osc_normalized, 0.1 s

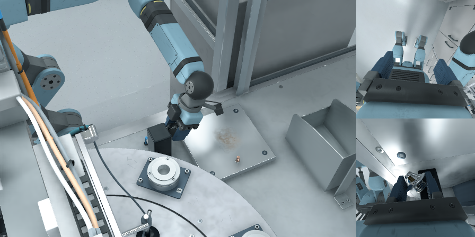R 452 -626 879, -40 0 -92, 1 -100 0, 43. L 432 -18 1259, 0 0 -100, 0 -100 0, 94. Camera 125 -1321 1928, 26 55 -79, 91 -42 1

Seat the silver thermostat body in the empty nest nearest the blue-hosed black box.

[0.014, -0.031, 0.026, 0.014, -0.105, -0.007, 0.29, 0.000, 0.000, 0.000, 0.000, 0.000, 0.000, -1.00]
